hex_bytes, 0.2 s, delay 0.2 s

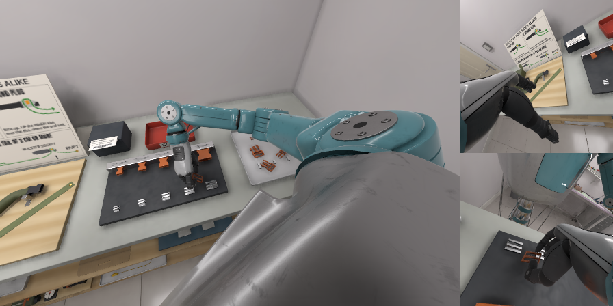R -114 485 279, 20 98 1, -4 2 -100, 12, tips 17 27 107, 18 64 108, 6 45 67. L -452 303 20, 0 100 0, 75 0 -66, 96, tips 15 12 123, 21 -106 124, 4 -106 125. Base. Head -49 52. Camera 530, 0 78 62, 100 0 0

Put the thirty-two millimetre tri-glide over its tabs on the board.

78D88A8108298666BDFFF800800800800800800800800800800800800800800800000800800800800800800800800800800800800800800
